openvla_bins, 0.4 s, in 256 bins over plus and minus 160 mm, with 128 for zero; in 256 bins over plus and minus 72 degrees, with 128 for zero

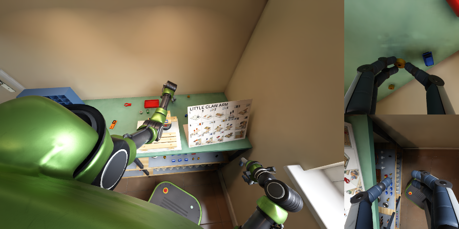R 385 301 617, 13 41 90, 21 88 -43, 41, tips 0 -30 145, 12 28 147, -12 29 147. L -1 -135 1029, 23 45 86, -57 -66 50, 14, tips 0 14 144, 12 -19 146, -12 -14 146. Base. Camera 1577, 0 -61 -79

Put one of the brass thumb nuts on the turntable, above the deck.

128 128 128 128 128 128 84 128 128 128 128 128 128 128 128 128 125 136 123 128 128 128 0 128 130 129 128 128 128 128 128 128 128 128 128
